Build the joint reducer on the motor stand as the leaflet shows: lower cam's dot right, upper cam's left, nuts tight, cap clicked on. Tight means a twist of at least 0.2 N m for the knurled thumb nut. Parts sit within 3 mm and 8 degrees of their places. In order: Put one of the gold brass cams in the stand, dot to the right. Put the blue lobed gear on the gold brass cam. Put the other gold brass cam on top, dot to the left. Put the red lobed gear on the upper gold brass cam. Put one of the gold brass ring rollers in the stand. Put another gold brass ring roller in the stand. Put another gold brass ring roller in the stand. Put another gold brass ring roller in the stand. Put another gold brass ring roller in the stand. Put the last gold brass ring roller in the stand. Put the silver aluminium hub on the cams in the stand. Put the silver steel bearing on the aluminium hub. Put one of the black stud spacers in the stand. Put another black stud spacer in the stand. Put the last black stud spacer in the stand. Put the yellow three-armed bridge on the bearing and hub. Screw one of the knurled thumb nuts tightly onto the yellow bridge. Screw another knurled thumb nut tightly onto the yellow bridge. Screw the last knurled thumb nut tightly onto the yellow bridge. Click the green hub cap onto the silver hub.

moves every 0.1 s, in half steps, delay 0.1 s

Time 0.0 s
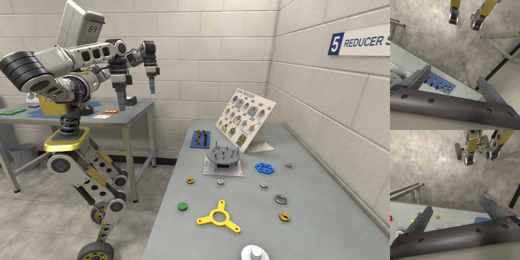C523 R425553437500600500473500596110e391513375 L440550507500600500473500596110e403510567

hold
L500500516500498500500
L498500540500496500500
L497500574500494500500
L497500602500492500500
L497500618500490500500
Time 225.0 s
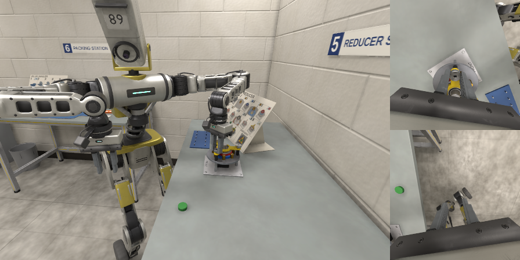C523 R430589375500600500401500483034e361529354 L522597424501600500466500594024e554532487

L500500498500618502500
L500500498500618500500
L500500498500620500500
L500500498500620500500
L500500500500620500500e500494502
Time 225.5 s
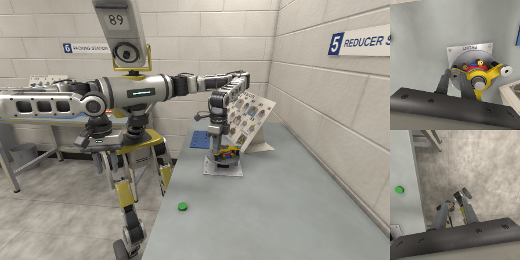C523 R430589375500600500401500483034e361529354 L522597424500600500561500579024e554533487

L500500500500618500500
L500500500500618500500
L500500500500620500500
L500500500500612500500
L500500500500570500500
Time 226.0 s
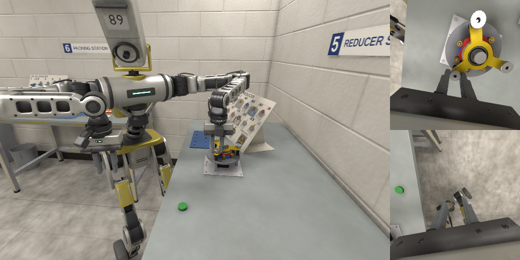C523 R430589375500600500401500483034e361529354 L522597424500600500598500482024e554533487

hold
hold
L500500500500500500500
L500500500500500500515
L500500500500500500510
hold
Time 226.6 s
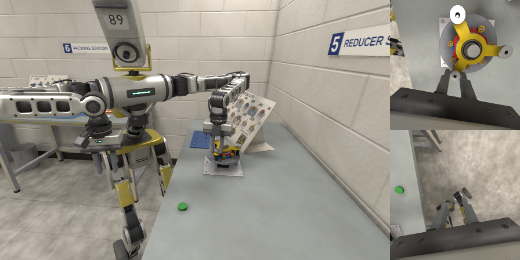C523 R430589375500600500401500483034e361529354 L522597424500600500596500472034e554533487

hold
L500500500500492500500
L500500500500450500500e498490496
L500500500500406500500
L500500500500386500500
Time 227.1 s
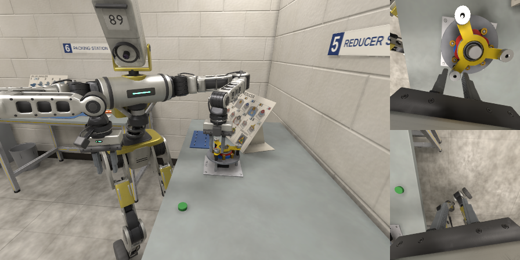C523 R430589375500600500401500483034e361529354 L522597424500600500600500507034e554532487

L500500500500382500500
L500500500500382500500
L500500500500382500500e500494500
L500500500500382500500
L500500498500382500500
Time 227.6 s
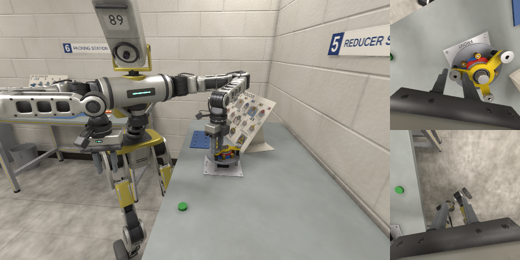C523 R430589375500600500401500483034e361529354 L522597424500600500538500593034e554532487

L500500500500382500500
L500500500500382500500e500498500
L500500500498380500500
L500500500498380500500
L500500500500382500500e500498500
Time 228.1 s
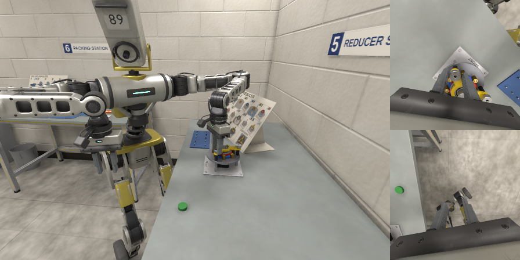C523 R430589375500600500401500483034e361529354 L521597423500600500442500581034e554533487

L500500500500382500500
L500500500500382500500
L500500500500382500500e500496500
L500500500500382500500
L500500500500382500500
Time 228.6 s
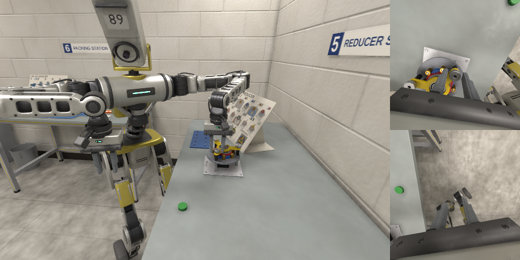C523 R430589375500600500401500483034e361529354 L521597423500600500404500473034e554532487

L500500500500382500500e500498500
L500500500500382500500
L500500500500382500500
L500500500500380500500e498496496
L500500500500380500500
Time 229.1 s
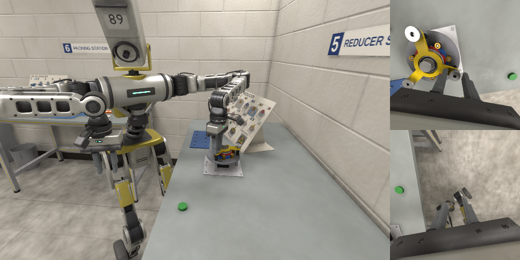C523 R430589375500600500401500483034e361529354 L522597424500600500482500402034e554532487

L500498500500382500500
L500500500500382500500
L500500500500390500476e500494500
L500500500500432500500
L500500500500476500500
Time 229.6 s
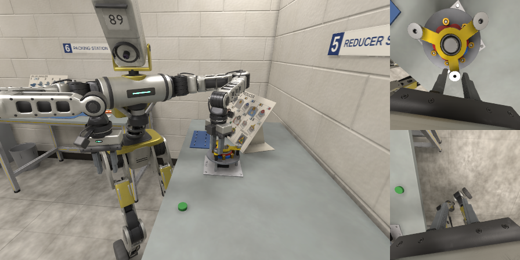C523 R430589375500600500401500483034e361529354 L522597424500600500570500428024e554531487

hold
L500500500500508500500
L500500500500550500500
L500500500500594500500
L500500500500614500500
